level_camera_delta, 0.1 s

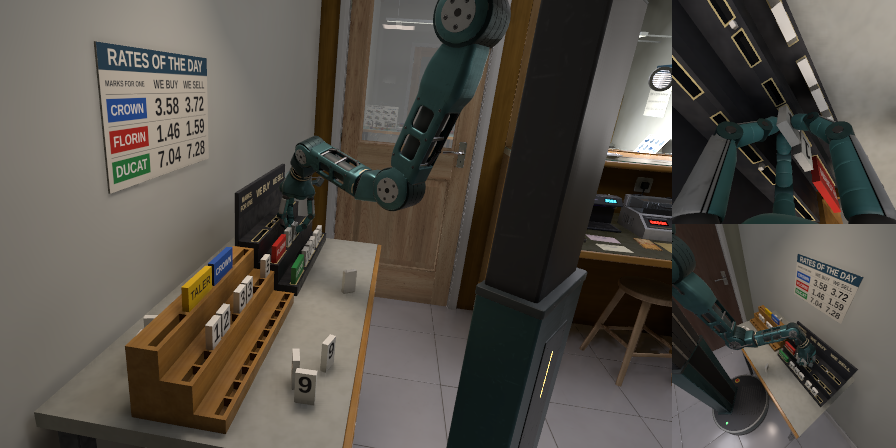R -95 389 1140, -9 99 6, 36 9 -93, 13, tips 0 -13 151, 16 9 153, -11 6 150. Base. Camera 503, 2 31 95, 100 -7 0

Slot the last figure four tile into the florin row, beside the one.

R501494500500500500503t500499500i500500500m499500500 B500500500
